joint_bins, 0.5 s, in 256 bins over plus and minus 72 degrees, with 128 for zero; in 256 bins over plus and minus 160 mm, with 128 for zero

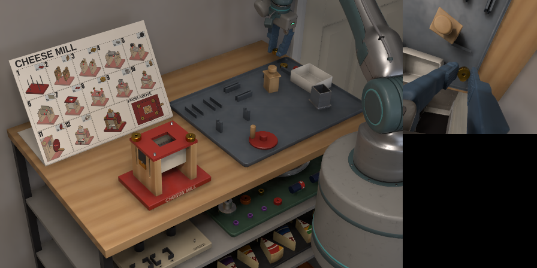R joints 18 55 70 3 50 63, 708 -210 99, 9 1 -100, 99 12 9, 24. Torso joints 269. Base. Camera -759 1073 1165, 67 -46 -59, -56 -83 1

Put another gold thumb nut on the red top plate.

125 120 139 131 126 100 0 128 128 128 128
